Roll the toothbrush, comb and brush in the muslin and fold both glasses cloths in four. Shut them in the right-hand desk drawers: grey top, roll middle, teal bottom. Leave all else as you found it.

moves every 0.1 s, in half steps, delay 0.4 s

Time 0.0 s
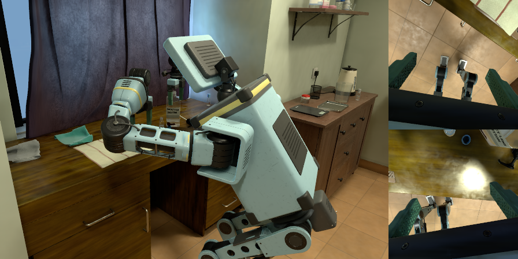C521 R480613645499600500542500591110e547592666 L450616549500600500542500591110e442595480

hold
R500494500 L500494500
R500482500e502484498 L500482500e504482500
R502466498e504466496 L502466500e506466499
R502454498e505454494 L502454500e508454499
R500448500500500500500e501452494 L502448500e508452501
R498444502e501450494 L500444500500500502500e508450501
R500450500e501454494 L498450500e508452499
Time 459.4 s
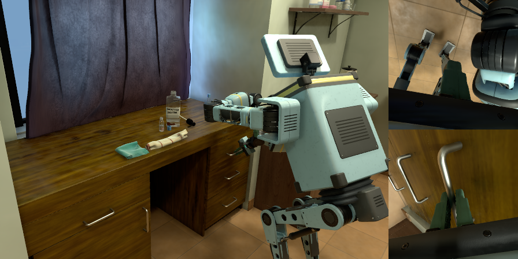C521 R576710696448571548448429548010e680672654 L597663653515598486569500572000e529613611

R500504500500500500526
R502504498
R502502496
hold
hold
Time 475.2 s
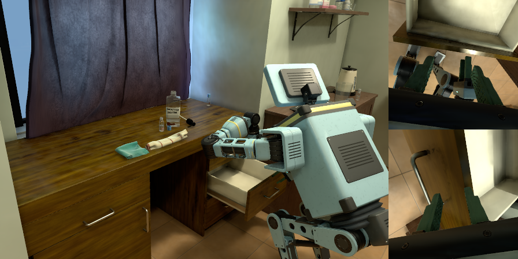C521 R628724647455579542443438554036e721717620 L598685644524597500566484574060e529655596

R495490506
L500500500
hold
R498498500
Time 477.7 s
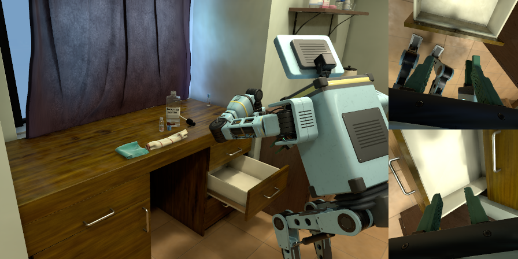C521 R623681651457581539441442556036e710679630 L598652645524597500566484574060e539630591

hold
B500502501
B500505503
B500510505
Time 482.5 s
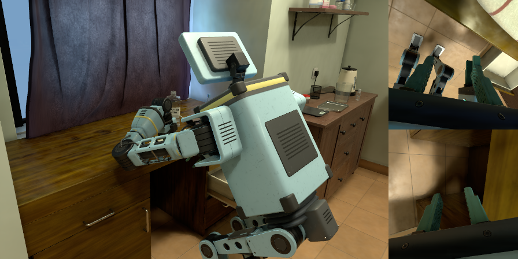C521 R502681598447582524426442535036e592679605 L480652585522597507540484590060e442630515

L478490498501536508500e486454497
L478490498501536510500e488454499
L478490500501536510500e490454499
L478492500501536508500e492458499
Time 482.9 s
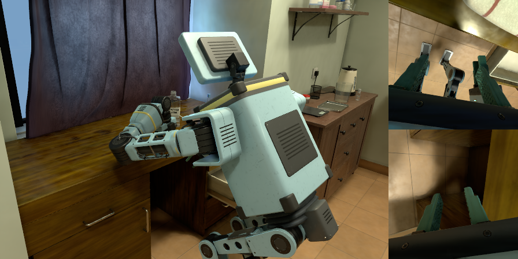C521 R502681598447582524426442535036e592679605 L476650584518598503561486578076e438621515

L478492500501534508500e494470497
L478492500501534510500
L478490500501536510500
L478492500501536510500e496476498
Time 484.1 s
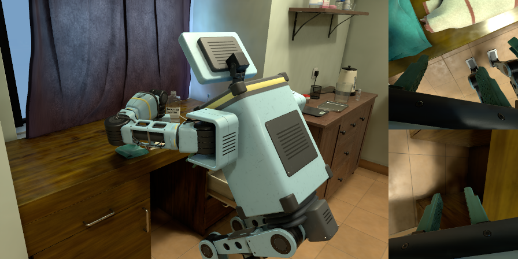C521 R502681598447582524426442535036e592679605 L463645585500600500600500509076e435604514

L486500517500536500500
L486498517500536500500
L484498517502536500500
L485498515502536500500e501490506
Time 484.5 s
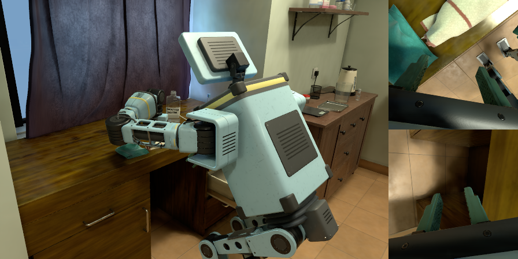C521 R502681598447582524426442535036e592679605 L459645588500600500598500482076e436604516

L485500515500536502500
L485498515500536502500
L485498515500536500500
L483500513500534500500
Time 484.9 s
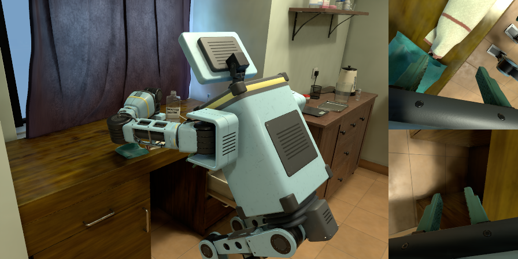C521 R502681598447582524426442535036e592679605 L456645592500600500588500453076e436603518

L489500509500522500500
hold
hold
hold
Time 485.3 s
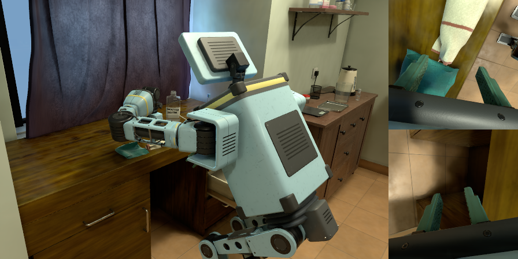C521 R502681598447582524426442535036e592679605 L452645594500600500573500432076e437602520

hold
hold
hold
L502500500
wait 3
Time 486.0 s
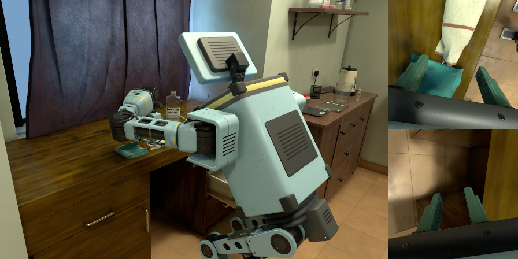C521 R502681598447582524426442535036e592679605 L453645595500600500573500431076e437602520

hold
R498498500
R494496499498498500500e495494512
R490492497498496502500e490490523
R488490497498494502500e487486533
R486488497496492502500e482484541
R484486497496492500500e478478546
R484484499496492500500e475472552
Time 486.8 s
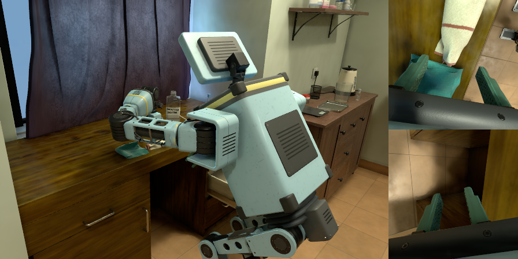C521 R501680598446581522426442534036e591678607 L453645595500600500573500431076e437602520

R486482501494492497500e475464558
R490480501494492495500e472458562
R492480505494492495500e472452566
R495480510493494493500e474446568
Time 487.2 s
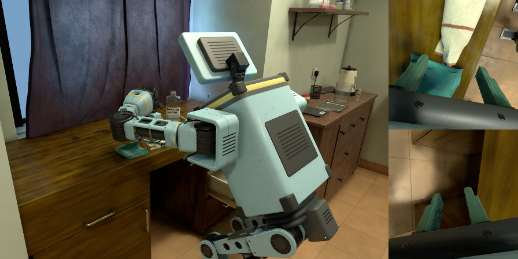C521 R498677598445582517424443532036e586673617 L453645595500600500573500431076e437602520

R501478514493496489500e474436570
R504476518495498488500e476428568
R510474523495502486500e480424565
R513472529495506484500e485420561
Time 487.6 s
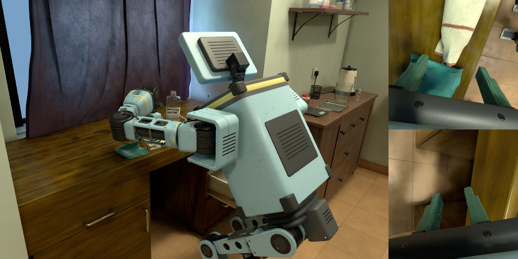C521 R496673599448585510420448530036e580663631 L453645595500600500573500431076e437602521

R519470534495508484500e489416557
R523468534495510484500e493414552
R525466534496514482500e498414548
R527464537496516482500e500414540
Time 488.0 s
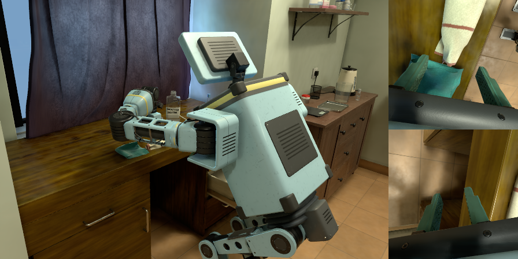C521 R499667604458590509416458534036e576647645 L453645595500600500573500431076e437602520

R529462537495518484500e507416535
R529460533495520486500e511420529
R530460529495520486500e512426523
R528460527495518488500e514432519
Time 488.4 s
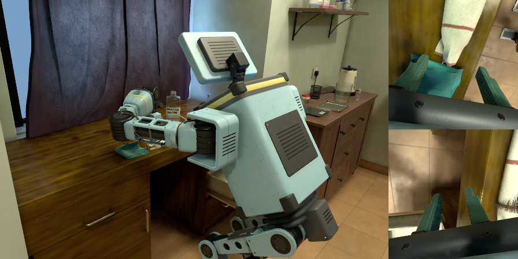C521 R504660612471595510415470544036e575629655 L453645595500600500573500431076e437602521

R526462524497518490500e515438515
R524466520497518490500e515446511
R523470516497516492500e513454507
R519474512497514494500e512464505
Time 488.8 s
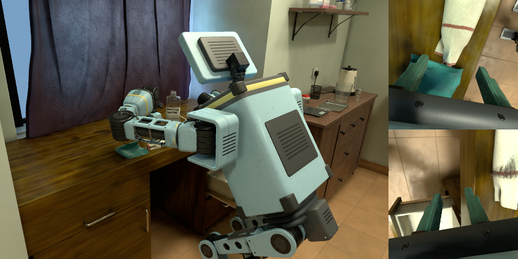C521 R510652618480598510420478555036e578613661 L453645595500600500573500431076e437602520

R513480507496510496500e510472503
R510486505498506496500e508480503
R506492503500504498500
hold
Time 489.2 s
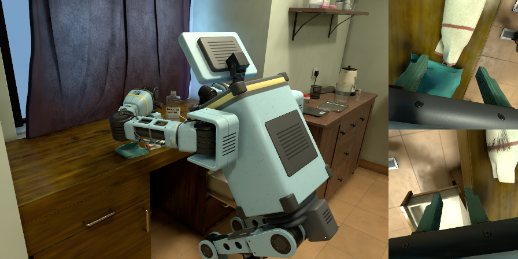C521 R515645621487599510426484565036e581603662 L453645595500600500573500431076e437603520

hold
hold
R472500518496500496540
R443498537493500493500
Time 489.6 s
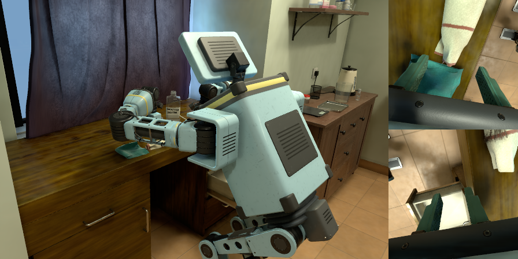C521 R516643622489599510428486568036e582600663 L453645595500600500573500431076e437602520

R432500546491500491500
R436500547491500491500
R444504541493500493500
R453508534496500496500
R457512530496500496500e467496487
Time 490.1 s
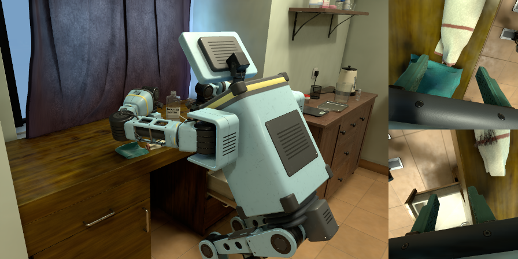C521 R508643627493600506428491568061e577600661 L453645595500600500573500431076e437602520

R461512529496500496500
R474506518
R491504507500500500500
hold
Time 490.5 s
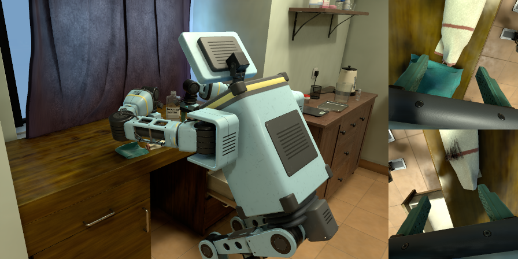C521 R496645636499600500427499569076e569601658 L453645595500600500573500431076e437602520

hold
hold
hold
R500520498 L498522502
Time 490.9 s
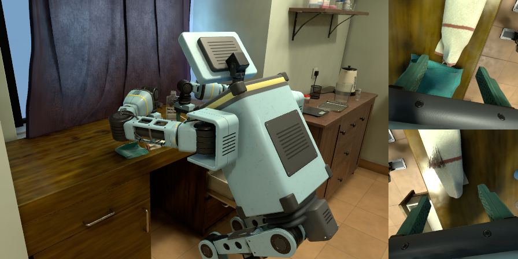C521 R493646638500600499427500569076e566601657 L453645595500600500573500431076e437602520

R498542498 L495544506
R498552498 L495554510
R498548500 L495550510
R498534500 L497534506
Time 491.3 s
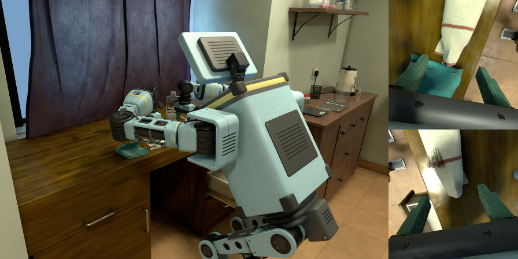C521 R493648638500600499427500569076e567601657 L452648595500600500573500431076e437603520

R498520500 L498520502
R500512498 L500512500
R500512498 L502512498
R500514500 L502512498
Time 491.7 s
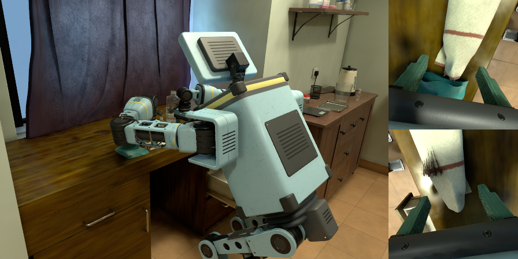C521 R492657638500600499427500569076e567607657 L452656597500600500573500431076e438608521

R500512500 L500512500
R500508500 L498508500
hold
L500500500
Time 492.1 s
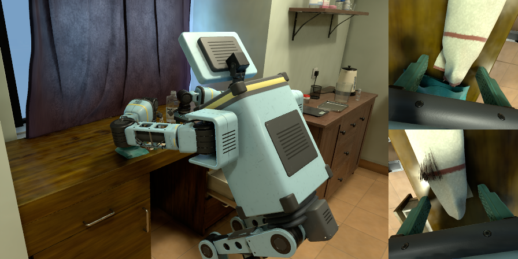C521 R492659638500600499427500569076e567608657 L452659596500600500573500431076e438610521

hold
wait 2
R502498500
hold
hold
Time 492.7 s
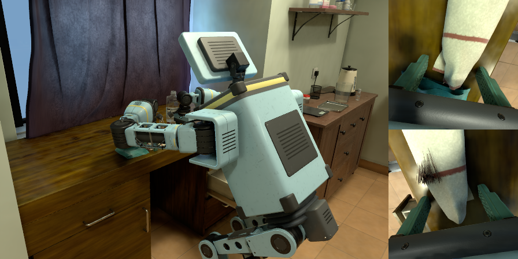C521 R492661638500600499427500569076e567609657 L452660597500600500573500431076e438610521

hold
R500502500500500500496 L500502500500500500496
hold
R500502502500500500496 L500502500500500500496
L500500500500500500496
R500500500500500500496 L500500500500500500496
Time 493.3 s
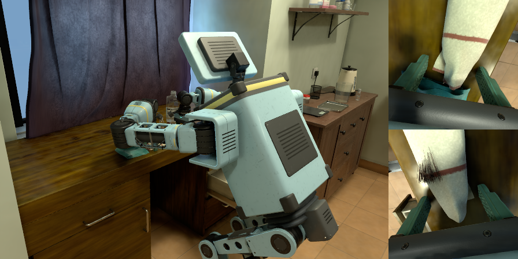C521 R492660638500600499427500569074e567609657 L452660597500600500573500431076e438610521

L500500500500500500496
R500500500500500500496 L500500500500500500496
L500500500500500500496
R498500500500500500496 L500500500500500500496
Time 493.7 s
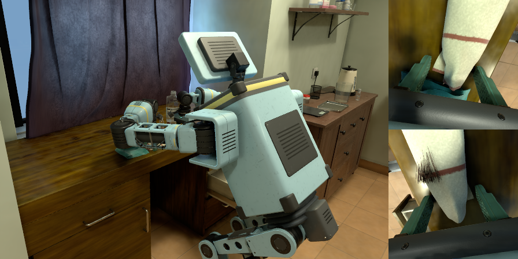C521 R492661638499600499427500569064e567609657 L452660597500600500573500431065e438610521

L500500500500500500496
R500500500500500500496 L500500500500500500496
L500500500500500500496
R500500500500500500496 L500500500500500500496
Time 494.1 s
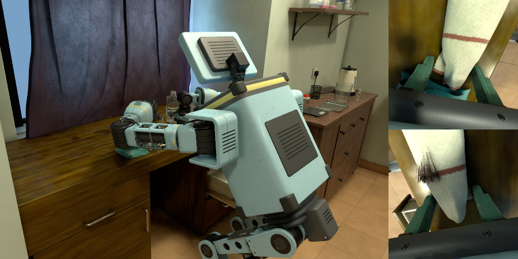C521 R492661638499600499427500569056e567609657 L452660597500600500573500431057e438610521

L500500500500500500496
R500500500500500500496 L500500500500500500496
L500500500500500500496
R500500500500500500496 L500500500500500500496
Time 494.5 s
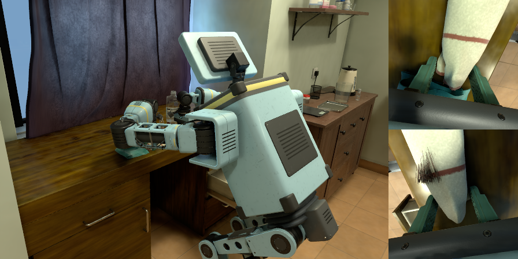C521 R492661638499600499427500569048e567609657 L452660597500600500573500431049e438610521

L500500500500500500496
R500500500500500500496 L498500500500500500496
L498500500500500500496
R500500500500500500496 L500500500500500500496
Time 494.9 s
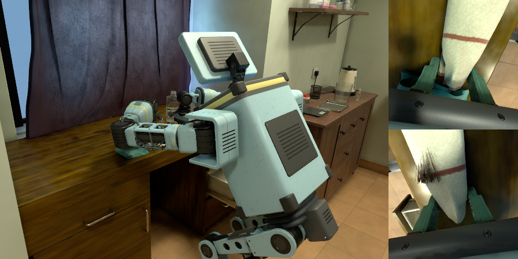C521 R492661638499600499427500569039e567609657 L452660597500600500573500431041e438610521

L500500500500500500496
R500500500500500500496 L500500500500500500496
L500500500500500500496
R500500500500500500496 L500500500500500500496
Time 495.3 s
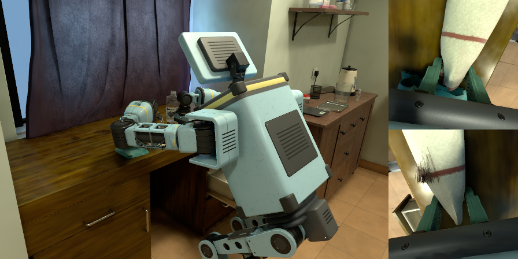C521 R492661638499600499427500569032e567609657 L451660597500600500573500431033e438610521

L500500500500500500496
R500500500500500500496 L500500500500500500496
L500500500500500500496
R500500500500500500496 L500500500500500500496
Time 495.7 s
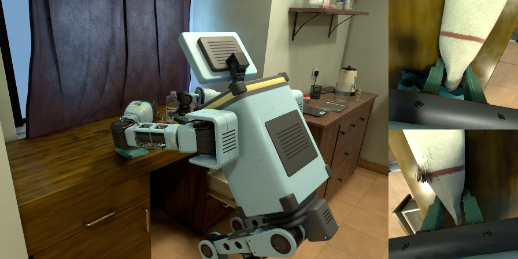C521 R492661638499600499427500569024e567609657 L452660597500600500573500431025e438610521

L500500500500500500496
R500500500500500500496 L500500500500500500496
L500500500500500500496
R500500500500500500497 L500500500500500500496
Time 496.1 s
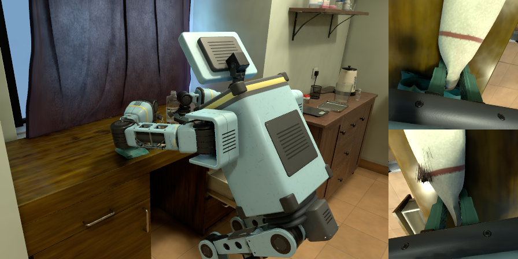C521 R492661638499600499427500569016e567609657 L452660597500600500573500431018e438610521

L500500500500500500497
R500500500500500500497 L500500500500500500497
hold
L500500500500500500497
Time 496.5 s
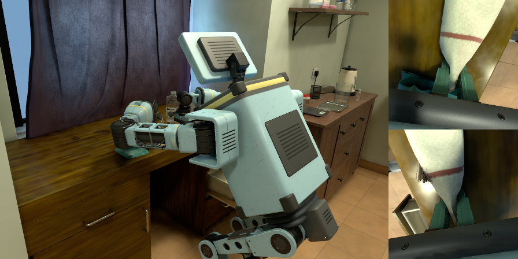C521 R492661638499600499427500569008e567609657 L452660597500600500573500431010e438610521

hold
hold
hold
hold
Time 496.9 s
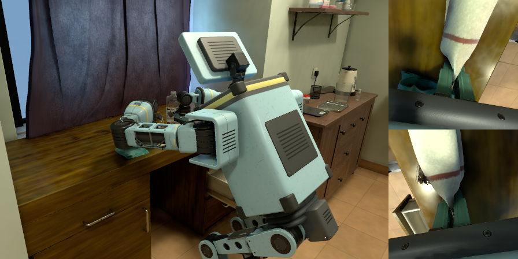C521 R492661638499600499427500569005e567609657 L452660597500600500573500431004e438610521

L500502498500500500505
hold
hold
L498500500
hold
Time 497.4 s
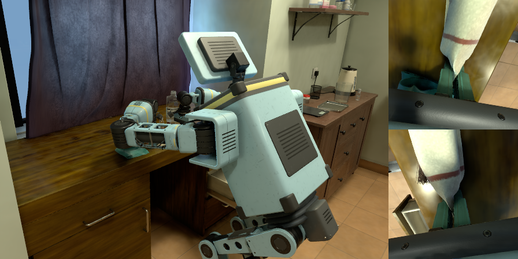C521 R492661638499600499427500569005e567609657 L452660597500600500573500431005e438610521

L500500500
hold
hold
hold
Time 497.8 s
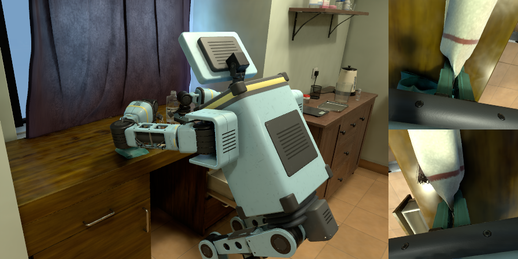C521 R492661638499600499427500569005e567609657 L452660596500600500573500431005e438610521

hold
hold
R500494500 L500494500
R500488500 L500486498
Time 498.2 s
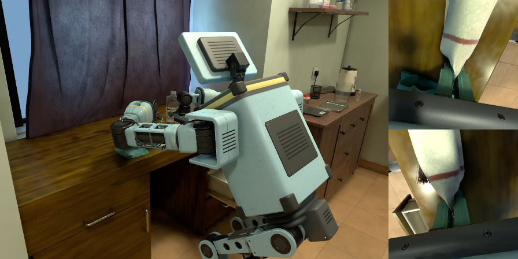C521 R492661638499600499427500569005e567609657 L452660596500600500573500431005e438610521

R500484498 L500482498e498484500
R498482498 L502482500
R498482500 L502482500
R500484500 L502482500
R502476500 L502476500
R500468498e500476502 L504468498
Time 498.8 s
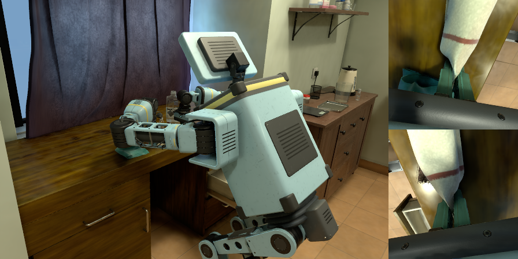C521 R492657638499600499427500569005e567607657 L452657596500600500573500431005e438608521

R500462498 L504462496
R500462498 L504462496
R500476500 L502476498
L502492500
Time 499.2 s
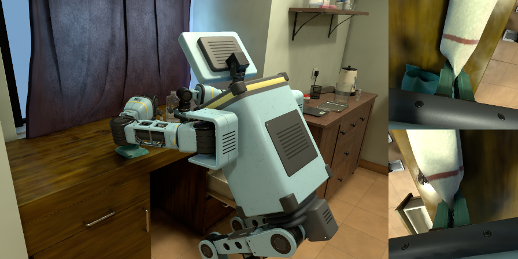C521 R492652638499600499427500569005e566604657 L452652596500600500573500431005e438606521

R500500500
hold
hold
hold
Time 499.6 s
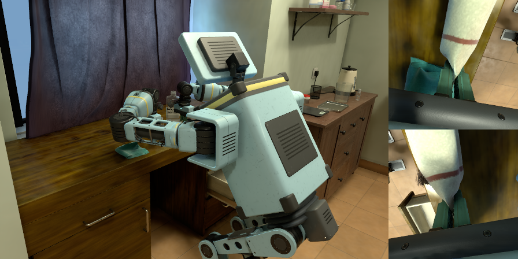C521 R492647637499600499427500569005e566601657 L453647596500600500573500431005e438604521

hold
hold
hold
hold
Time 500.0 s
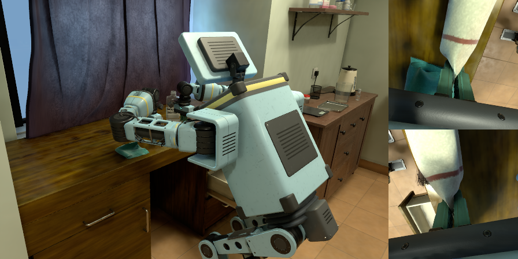C521 R492647637499600499427500569005e566601657 L453646596500600500573500431005e438603521

hold
hold
hold
hold
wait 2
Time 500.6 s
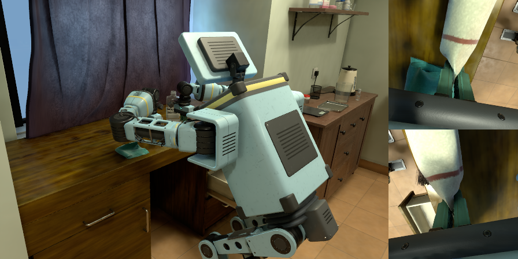C521 R492647637499600499427500569005e566601657 L453646596500600500573500431005e438604521

hold
hold
hold
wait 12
B499499499
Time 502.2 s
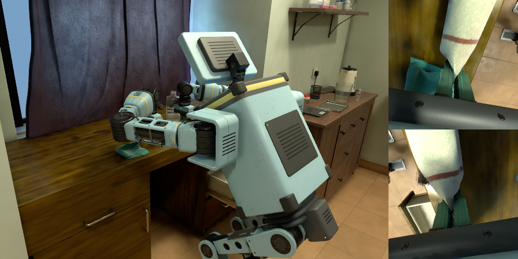C521 R492647637499600499427500569005e566601657 L453646596500600500573500431005e438604521

hold
B498499498
B498498498
B498498497
B498498497
B497498497
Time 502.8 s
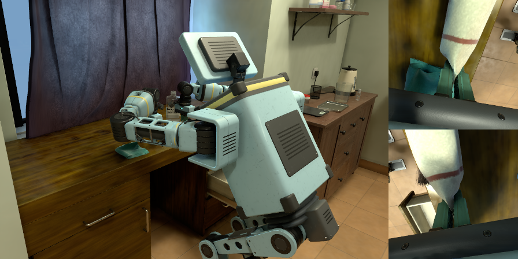C521 R493647638500600499428500569005e567601657 L454647596500600500572500431005e438604522

B497498497
B497497496
B497497496
B497497496
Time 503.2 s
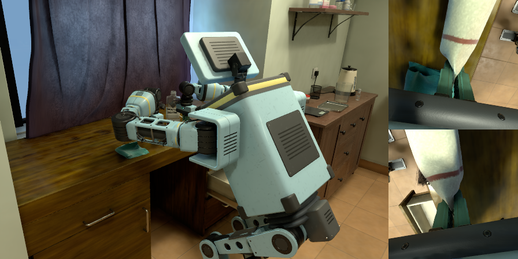C521 R495647638499600499428500570005e570601657 L456647597500600500572500430005e440604523

B497497496
B496497495
B496496495
B496496495
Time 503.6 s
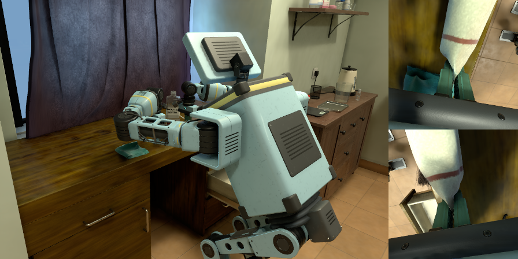C521 R499647639499600499429500570005e573601657 L459646599500600500571500429005e441604524

B496496495
B496497495
B496497495
B496497495
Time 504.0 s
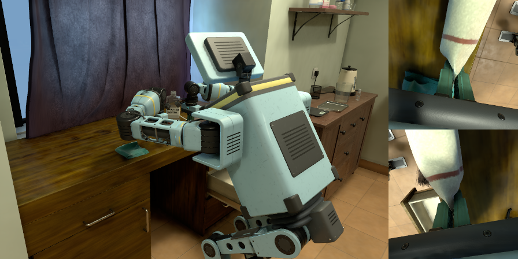C521 R503647640499600499430500571005e577601657 L462646600500600500570500429005e444604526

B496496495
B496496495
B496496495
B496497495
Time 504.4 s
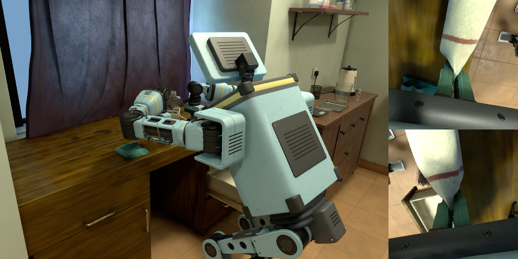C521 R507647641499600499431500573005e582601657 L466646602500600500569500427005e446604528

B496497495
B496497495
B497497496
B497497496
